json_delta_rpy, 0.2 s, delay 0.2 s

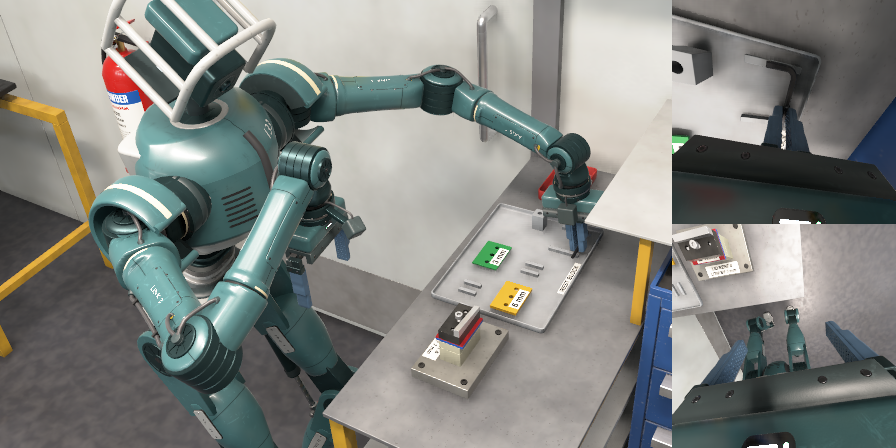R 329 -127 258, 0 0 -100, 0 -100 0, 110. L 591 366 23, 14 -1 -99, 99 -5 14, 7. Base. Camera 936 -938 1117, -46 65 -60, 86 49 -12

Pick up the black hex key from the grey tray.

{"right": {"position": {"x": 1.7, "y": 2.5, "z": -0.3}, "rotation": {"roll": 0.5, "pitch": 0.0, "yaw": 0.0}}, "left": {"position": {"x": 0.0, "y": 0.0, "z": 2.9}, "grip": 0.00}}
